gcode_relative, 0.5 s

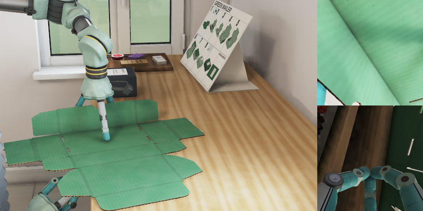R 436 -163 721, 72 61 35, -26 -23 94, 3, tips 0 -9 147, 8 5 147, -8 5 147. L 496 46 797, -1 7 -100, 21 -97 -7, 100, tips 0 97 140, 30 -18 150, -35 -21 146. Base. Camera 495 -1341 1355, 12 93 -34, 99 -13 0

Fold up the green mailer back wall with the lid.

T1 G91 G1 X7.9 Y-12.9 Z15.4 A-2.3 B-1.7 C-2.1 S2.7
T2 G91 G1 X0.0 Y0.0 Z0.0 A0.0 B0.0 C0.0 S97.5
T2 M100 (thumb) 0.0 -4.0 2.6
